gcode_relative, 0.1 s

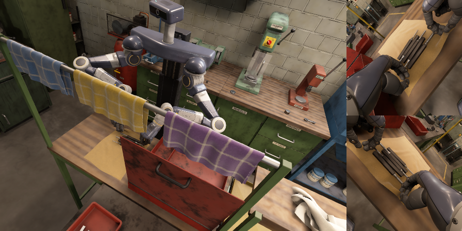R 386 -72 13, 0 0 -100, 95 31 0, 0, tips 17 45 120, 23 58 124, 6 57 122, -10 40 60, -21 39 54. L 390 109 13, -1 0 -100, -93 37 1, 2, tips 16 -40 122, 23 -57 124, 6 -58 124, -10 -40 63, -21 -39 57. Base. Camera 1013 450 873, -71 -24 -66, -44 89 15

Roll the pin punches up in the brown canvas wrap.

T1 G91 G1 X0.7 Y0.2 Z0.0
T1 M100 (thumb) -0.1 1.1 -0.4
T1 M100 (index) -0.4 -1.9 -0.7
T1 M100 (middle) -0.5 -0.9 -0.1
T2 G91 G1 X0.8 Y-0.3 Z0.3 A0.0 B0.0 C0.0 S0.0
T2 M100 (thumb) -0.1 -1.8 -0.1
T2 M100 (index) -0.3 2.4 -0.1
T2 M100 (middle) -0.1 2.6 0.1
